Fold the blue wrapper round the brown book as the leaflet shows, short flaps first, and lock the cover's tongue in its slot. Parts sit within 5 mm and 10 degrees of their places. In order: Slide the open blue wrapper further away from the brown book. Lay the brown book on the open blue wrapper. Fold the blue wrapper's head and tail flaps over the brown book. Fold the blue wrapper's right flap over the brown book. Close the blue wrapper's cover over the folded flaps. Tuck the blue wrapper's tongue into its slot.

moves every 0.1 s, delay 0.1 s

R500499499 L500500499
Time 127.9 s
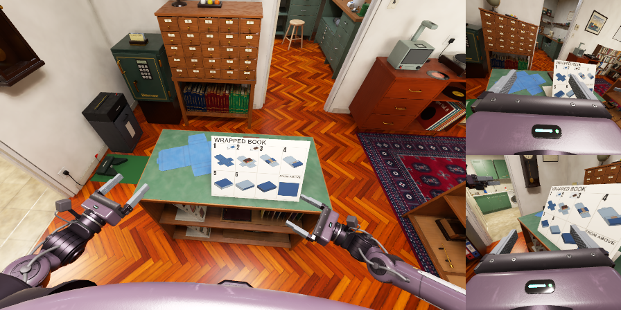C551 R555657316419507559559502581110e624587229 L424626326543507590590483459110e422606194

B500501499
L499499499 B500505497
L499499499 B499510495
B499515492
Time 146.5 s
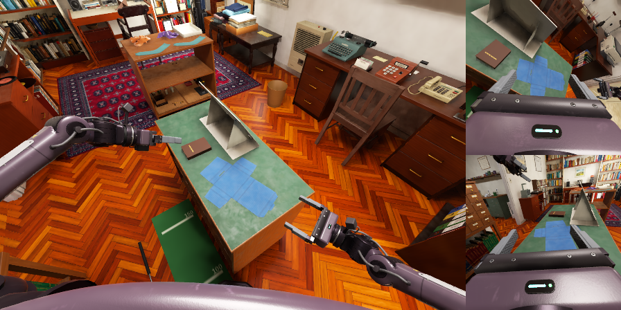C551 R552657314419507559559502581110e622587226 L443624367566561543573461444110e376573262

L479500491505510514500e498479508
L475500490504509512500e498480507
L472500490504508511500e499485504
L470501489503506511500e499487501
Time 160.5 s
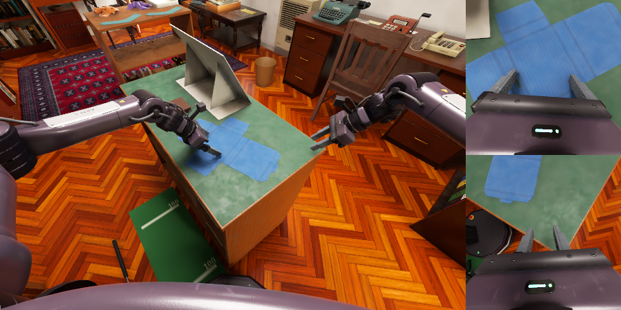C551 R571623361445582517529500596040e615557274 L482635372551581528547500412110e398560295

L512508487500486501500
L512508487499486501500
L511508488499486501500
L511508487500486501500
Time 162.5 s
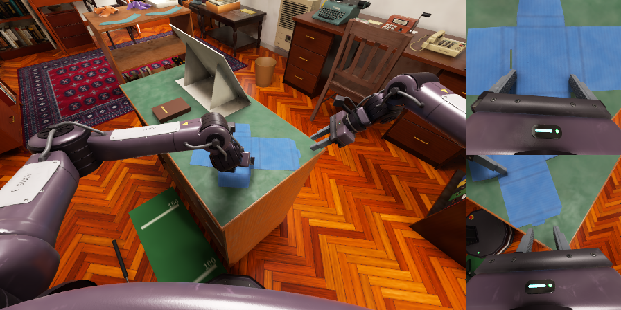C551 R571623361445582517529500596040e615557274 L502635353510581558599500483110e419570305

L500508496498499500500
L502508494498496500500
L506508492498492500500e527502508
L509508490498489500500e535498510
L510508489498488500500e539494510
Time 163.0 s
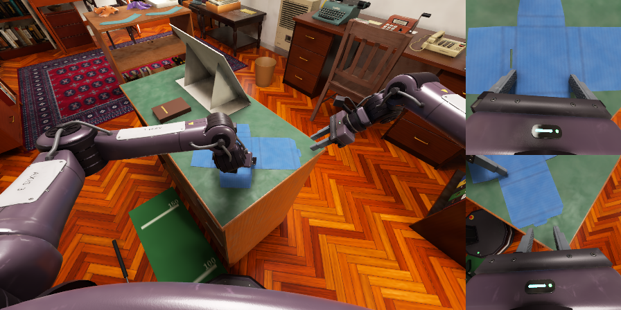C551 R571623361445582517529500596040e615557274 L504635352505581559600500491110e427569308

L510508488498487500500e541491509
L510508488498487500500e544483508
L510509488498487500500e546472507
L509508488498487500500e545470504
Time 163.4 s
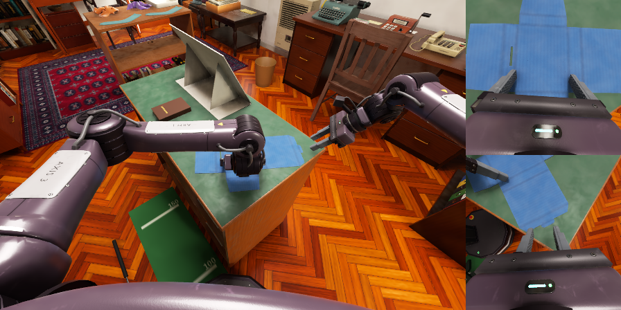C551 R571623361445582517529500596040e615557274 L509635349495581559600500509110e442560312

L508508489498488500500e542476500
L507508491498490500500e537483498
L504508493498494500500e525493498
Le513502498
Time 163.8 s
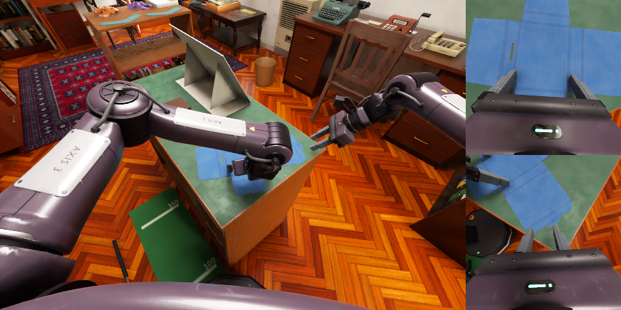C551 R571623361445582517529500596040e614557274 L512635346486581557597500524110e454550311

hold
hold
L499501498499500500500e509495499
L496493501499501500460e505481498
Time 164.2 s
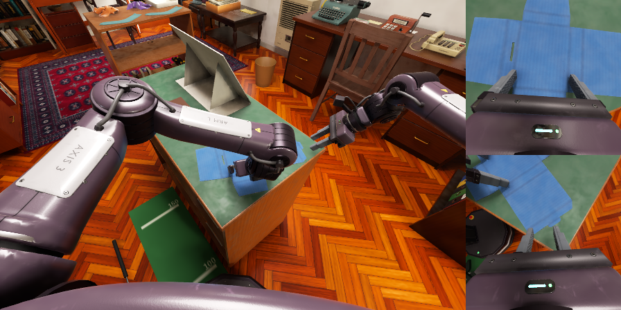C551 R571623361445582517529500596040e614557274 L512635345485581557597500525110e455549311

L486485512500503500460e495469498
L473480523501504500460e484463497
L465481529502504500460e474472497
L464485532502504500471e468484497
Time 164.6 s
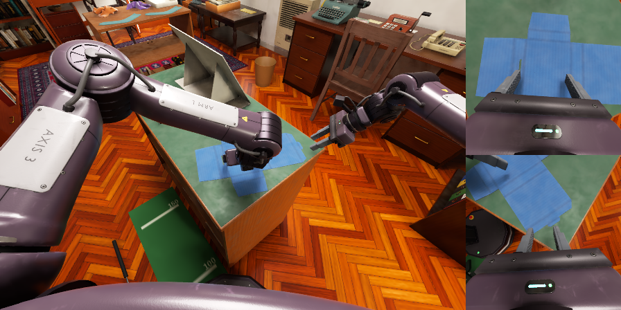C551 R570623361445582517529500596040e614557274 L502627354488580559598500520079e445534310

L464489534502505500500e465497498
L463491534502505500500
L462495534502504500500
L463497534502505500500
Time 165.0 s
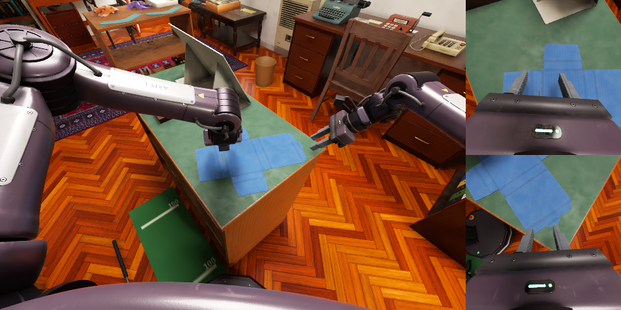C551 R571623361445582517529500596040e615556273 L486623370492578562599500513064e427532307

L463500534502505500500
L462501534503505499500
L462501534503505499500
L462501534502505500500e485513497
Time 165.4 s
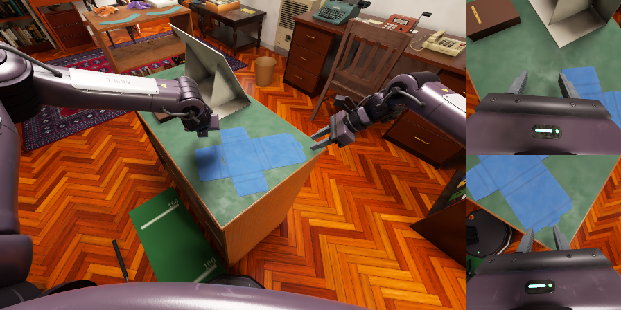C551 R571623361445582517529500596040e615557273 L470623386498576565600499505064e414533303

L463502533502505500500e489515499
L463502534502505500500e493516500
L463501534503505500500
L463500533503505500500e500517504
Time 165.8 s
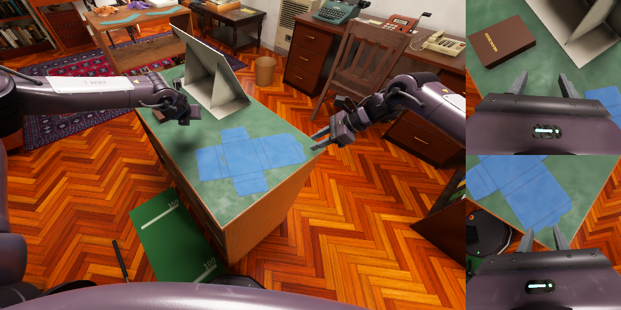C551 R571623361445582517529500596040e615557273 L454623402502574567600499497064e407539301

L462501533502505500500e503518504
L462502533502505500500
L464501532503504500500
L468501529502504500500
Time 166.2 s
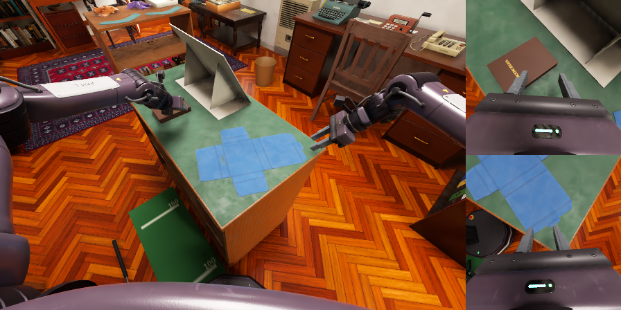C551 R571623361445582517529500596040e615557273 L439624415506573568600500491064e406544301

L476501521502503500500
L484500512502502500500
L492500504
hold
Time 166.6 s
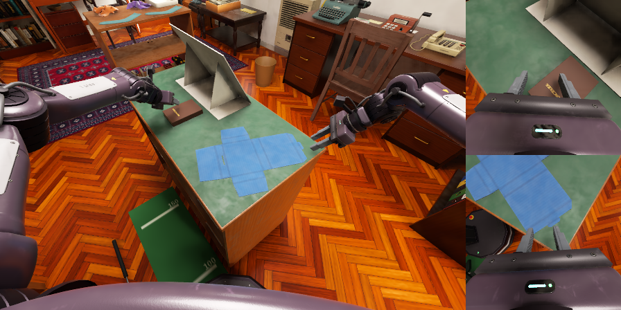C551 R571623361445582517529500596040e615557273 L430624424509571570599500487064e409548303

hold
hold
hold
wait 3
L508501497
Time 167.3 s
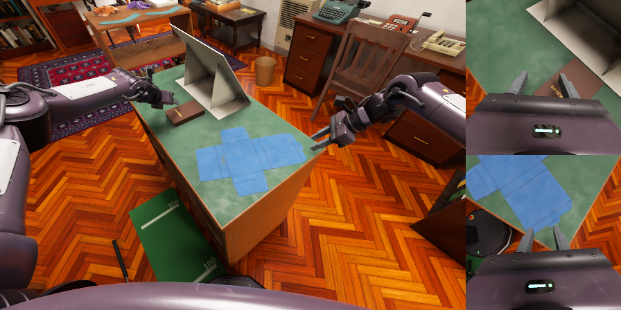C551 R571623361445582517529500596040e615557273 L430624424509571570599500487064e410549303

L519501496
L533501495
L541503494
L530509495
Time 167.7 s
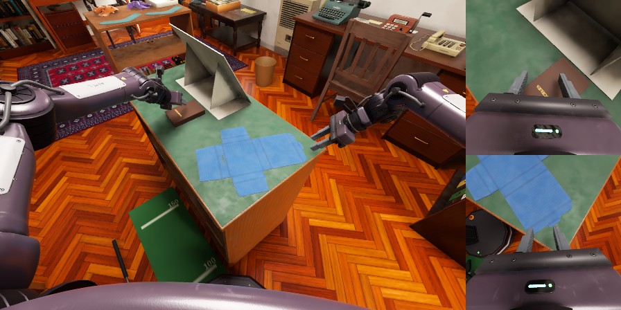C551 R571623361445582517529500596040e615557273 L444624423509571570599500487064e414548305

L513514497500501499500
L503514497
L499511496
L498506490
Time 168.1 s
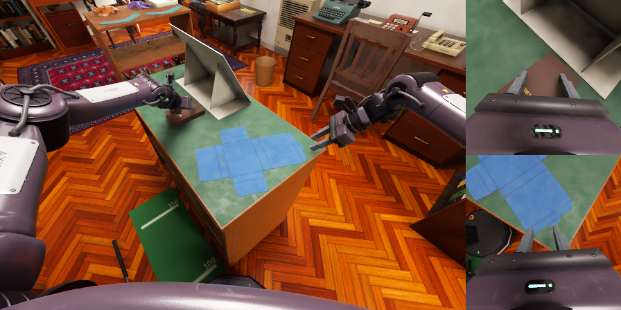C551 R571623361445582517529500596040e615557273 L448629423510571570599500486064e415551306

L498506481
L499506473
L498506469e489492494
L498506466e488492493
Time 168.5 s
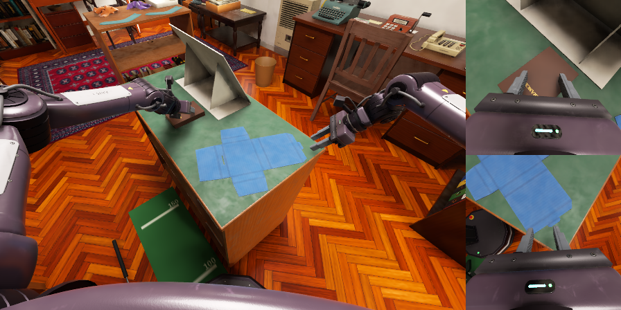C551 R571623361445582517529500596040e615557274 L448629413510570571599500486064e407547302

L498506465
L498506465
L498506466
L498506471
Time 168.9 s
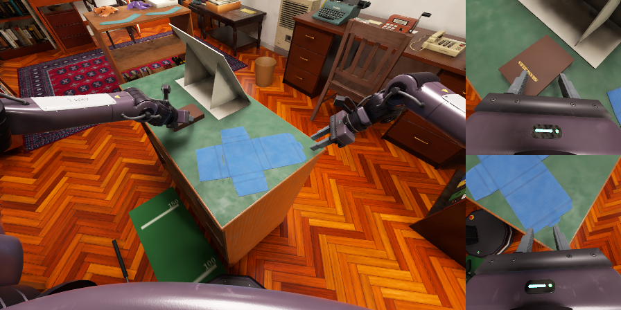C551 R571623361445582517529500596040e615557274 L448629399510570571599500486064e398545296

L498505478498501500500
L499502487497506500500
L499497494496512501500e498502498
L499492497496516502500e498502498
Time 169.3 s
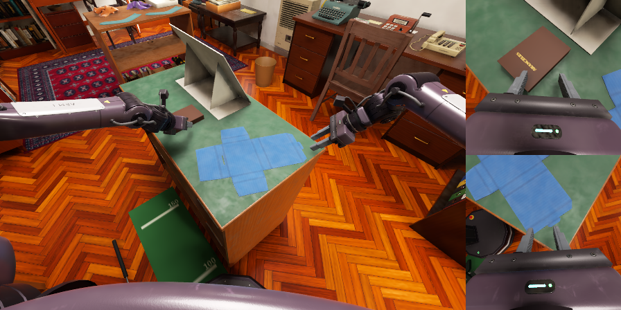C551 R571623361445582517529500596040e615557274 L449629394514572568598501480064e394544293

L497489497496517502540e501496500
L497488497497517501540e505493504
L495489497497518501540
L493491497496518502540
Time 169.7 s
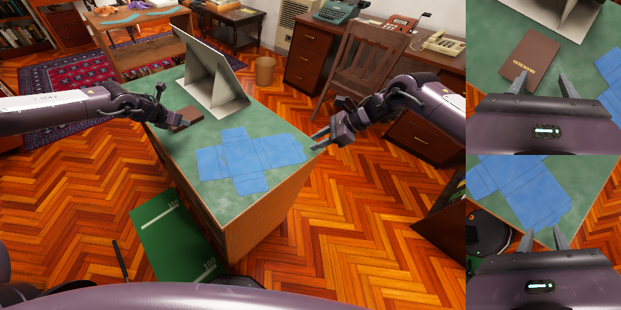C551 R571623361445582517529500596040e615557274 L448623393531576557587501451066e391542289

L492491497496517502540
L492492497497518502529
L491492497497518502500e513500512
L492493497497516502500
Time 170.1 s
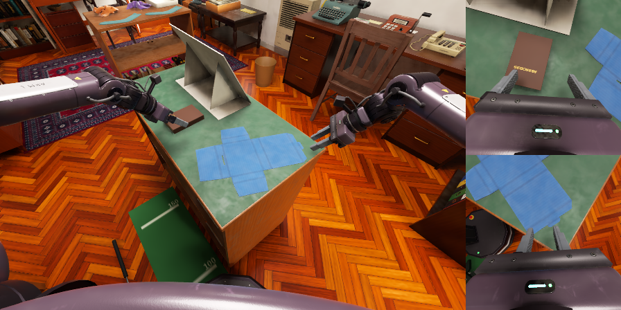C551 R571623361445582517529500596040e615557274 L445620392541580545573501432104e392540290

L493495497497513501500
L495495498498508501500
L497499498
hold
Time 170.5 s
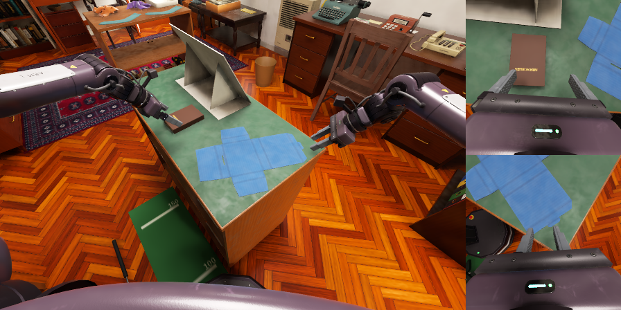C551 R571623361445582517529500596040e615557273 L443617391546582535561500421110e395539292

hold
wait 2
L500502505
L500504513500499500500
L500508524500498500500
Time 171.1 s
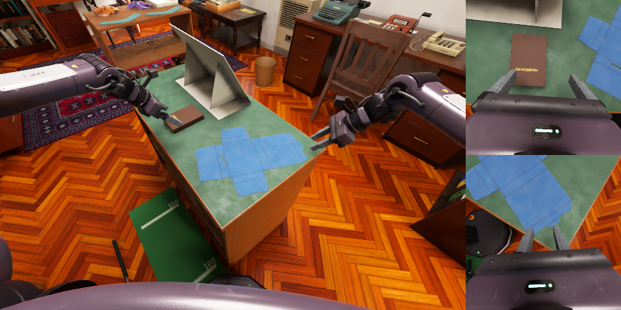C551 R571623361445582517529500596040e615557274 L443618394545582535561500421110e398539295

L501511532501497500500
L503519527
L505525517
L505525509500499500500
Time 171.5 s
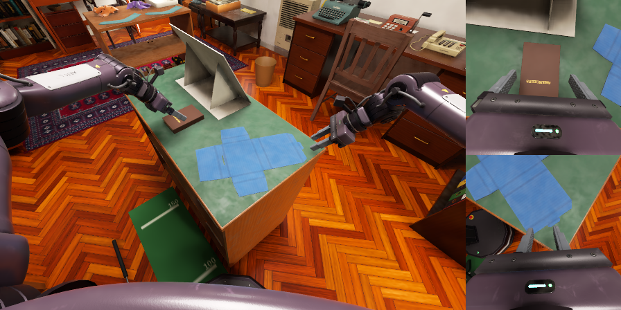C551 R571623361445582517529500596040e615557273 L444623405544582536563500423110e407544302

L504521504
L503517501
L502514499
hold
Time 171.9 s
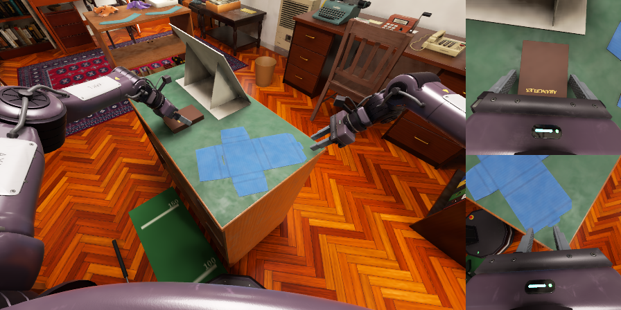C551 R571623361445582517529500596040e615557273 L446633409544582536564499423110e415553306

L499502497
hold
L499501497500500500460
L499501498500500500460
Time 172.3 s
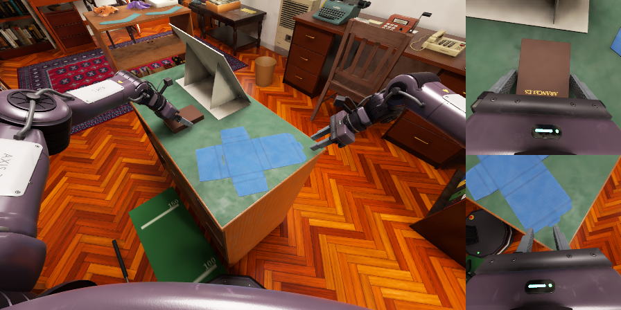C551 R571623361445582517529500596040e615557273 L447634409544582536564500423110e415553306

L499501497500500500460
hold
hold
L499500497500500500460
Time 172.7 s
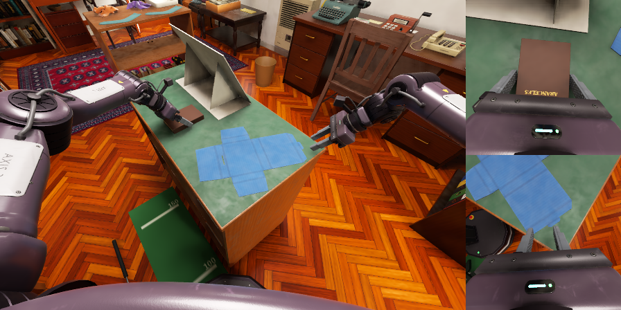C551 R571623361445582517529500596040e615557273 L447634409544582536564500423100e415553306

L499500497500500500490
L499500497500500500490
L499500497500500500490
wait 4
L499491498500497500500
L500482497500493500500
L509476490501489499500
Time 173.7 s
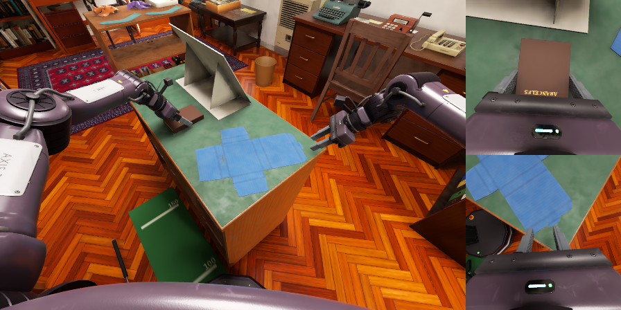C551 R571623361445582517529500596040e615557273 L447633409543582537565499424100e414552305

L520476481500485499500
L529484474500483500500
L534494470500483500500
L536500468500483500500
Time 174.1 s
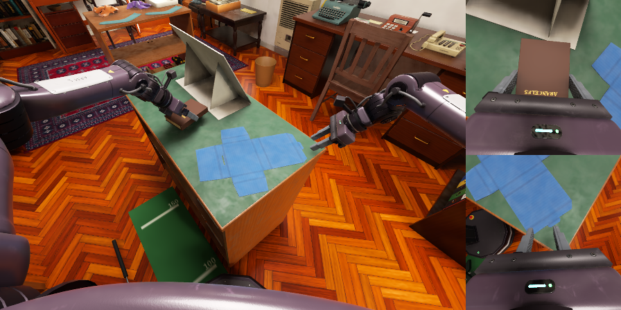C551 R571623361445582517529500596040e615557273 L455624402534582546580500440100e405544300

L536501468500483500500
L536501468500483499500
L536501468500483499500e526497515
L536501468500483500500
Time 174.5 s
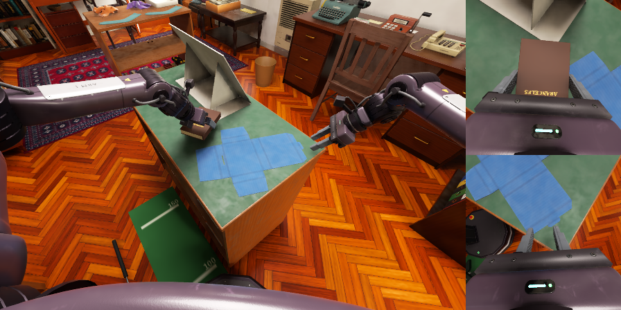C551 R571623361445582517529500596040e615557273 L474624387519582554595500467100e406543301

L536500468500483500500
L536501467499482500500
L535501467499482500500
L536501467500482500500
